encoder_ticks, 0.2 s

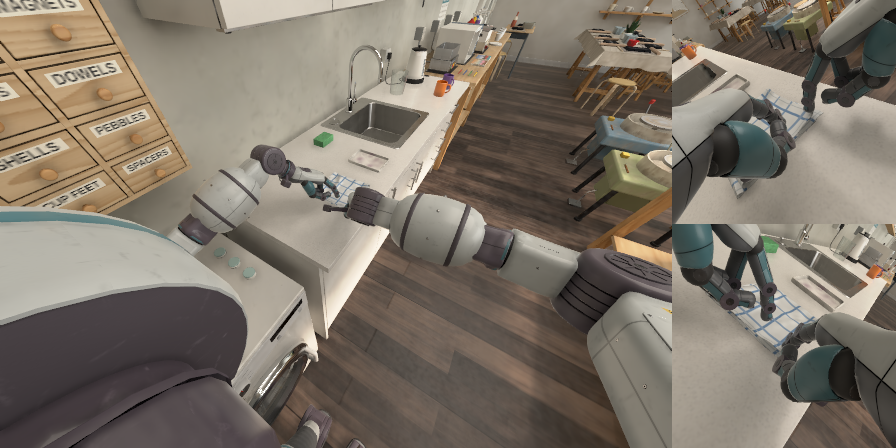R joints 80 7 -97 95 -151 66 -98, 600 294 930, 4 13 -99, 92 38 9, 0, tips 45 96 117, 40 136 150, 8 50 80. L joints 13 46 7 105 64 -69 -14, 601 444 948, 3 -13 -99, -92 37 -8, 0, tips 44 -96 117, 40 -136 150, 7 -50 80. Torso joints 556. Head 33 49. Camera 111 44 1534, 55 36 -75, 54 -84 0
2958,2130,948,3134,331,2796,929,0,45,96,117,40,136,150,8,50,80,2193,2573,2122,3245,2779,1261,1893,0,44,-96,117,40,-136,150,7,-50,80,556,2424,2601

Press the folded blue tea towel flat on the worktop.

2947,2132,947,3133,319,2793,930,0,45,96,117,40,137,149,8,49,80,2192,2574,2123,3244,2781,1261,1892,0,45,-96,117,40,-136,150,7,-49,80,557,2424,2601
